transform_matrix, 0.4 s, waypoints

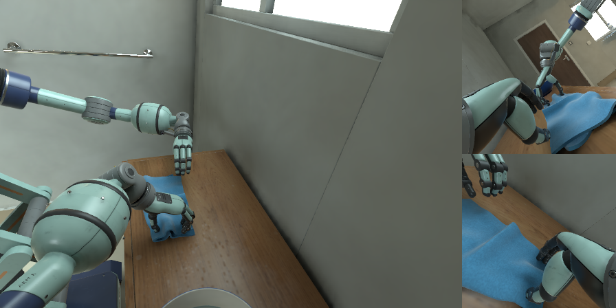R 537 -179 21, 2 0 -100, 100 -1 2, 56, tips 15 11 124, 21 82 125, 4 83 125, -12 77 122. L 600 13 54, -12 -62 -78, 14 76 -63, 40, tips 15 -19 125, 21 -74 126, 4 -74 126, -13 -74 122. Camera 473 -627 548, 37 76 -53, 92 -37 11
right matrix: 0.008 1.000 0.019 0.537 1.000 -0.008 -0.003 -0.179 -0.003 0.019 -1.000 0.021; gripper: 0.056; thumb: 0.015 0.011 0.124; index: 0.021 0.082 0.125; middle: 0.004 0.083 0.125; ring: -0.012 0.077 0.122
left matrix: -0.983 0.142 -0.120 0.600 0.186 0.763 -0.619 0.013 0.004 -0.630 -0.776 0.054; gripper: 0.040; thumb: 0.015 -0.019 0.125; index: 0.021 -0.074 0.126; middle: 0.004 -0.074 0.126; ring: -0.013 -0.074 0.122

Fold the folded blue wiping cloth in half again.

right matrix: 0.007 1.000 0.018 0.537 1.000 -0.007 -0.003 -0.179 -0.003 0.018 -1.000 0.019; gripper: 0.067; thumb: 0.015 0.003 0.125; index: 0.021 0.090 0.126; middle: 0.004 0.090 0.126; ring: -0.013 0.089 0.122
left matrix: -0.983 0.141 -0.120 0.601 0.185 0.763 -0.619 0.013 0.004 -0.630 -0.776 0.039; thumb: 0.015 -0.020 0.125; index: 0.021 -0.073 0.126
